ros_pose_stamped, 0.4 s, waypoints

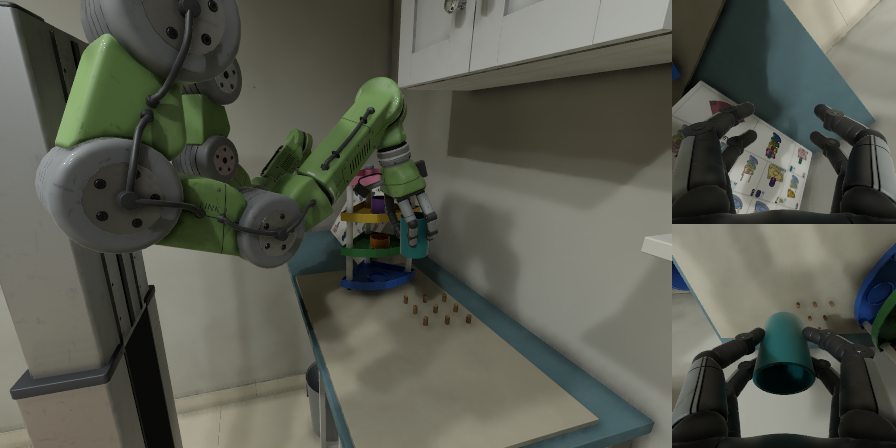R 462 -21 265, 31 -1 -95, 2 100 -1, 39, tips 19 -27 146, 18 28 146, -18 27 146, -18 -28 146. L 357 527 168, 16 14 -98, -66 75 0, 66, tips 18 41 147, 18 -41 147, -18 -41 147, -18 41 147. Base. Camera 147 -586 478, 25 92 -29, 96 -26 0
right_pose: {position: {x: 0.4622, y: -0.0210, z: 0.2646}, orientation: {x: 0.011, y: 0.988, z: -0.006, w: 0.157}}
right_gripper: {position: 0.0394}
right_thumb: {thumb_x: 0.0187, thumb_y: -0.0274, thumb_z: 0.1459}
right_index: {index_x: 0.0184, index_y: 0.0280, index_z: 0.1459}
right_middle: {middle_x: -0.0184, middle_y: 0.0269, middle_z: 0.1459}
right_ring: {ring_x: -0.0184, ring_y: -0.0276, ring_z: 0.1461}
left_pose: {position: {x: 0.3572, y: 0.5271, z: 0.1677}, orientation: {x: -0.352, y: 0.930, z: 0.037, w: 0.098}}
left_gripper: {position: 0.0662}
left_thumb: {thumb_x: 0.0185, thumb_y: 0.0413, thumb_z: 0.1467}
left_index: {index_x: 0.0184, index_y: -0.0409, index_z: 0.1466}
left_middle: {middle_x: -0.0184, middle_y: -0.0409, middle_z: 0.1467}
left_ring: {ring_x: -0.0184, ring_y: 0.0406, ring_z: 0.1467}
base: {forward: 0.0000, left: 0.0000, turn_left: 0.000}

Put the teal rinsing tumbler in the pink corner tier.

right_pose: {position: {x: 0.4809, y: 0.0538, z: 0.3307}, orientation: {x: -0.034, y: 0.987, z: 0.007, w: 0.158}}
right_gripper: {position: 0.0248}
right_thumb: {thumb_x: 0.0182, thumb_y: -0.0119, thumb_z: 0.1411}
right_index: {index_x: 0.0184, index_y: 0.0058, index_z: 0.1394}
right_middle: {middle_x: -0.0184, middle_y: 0.0062, middle_z: 0.1398}
right_ring: {ring_x: -0.0184, ring_y: -0.0062, ring_z: 0.1398}
left_pose: {position: {x: 0.3573, y: 0.5273, z: 0.1676}, orientation: {x: -0.352, y: 0.930, z: 0.036, w: 0.098}}
left_thumb: {thumb_x: 0.0185, thumb_y: 0.0411, thumb_z: 0.1467}
left_index: {index_x: 0.0184, index_y: -0.0409, index_z: 0.1469}
left_middle: {middle_x: -0.0184, middle_y: -0.0413, middle_z: 0.1468}
left_ring: {ring_x: -0.0184, ring_y: 0.0410, ring_z: 0.1467}
base: {forward: 0.0001, left: -0.0001, turn_left: 0.000}
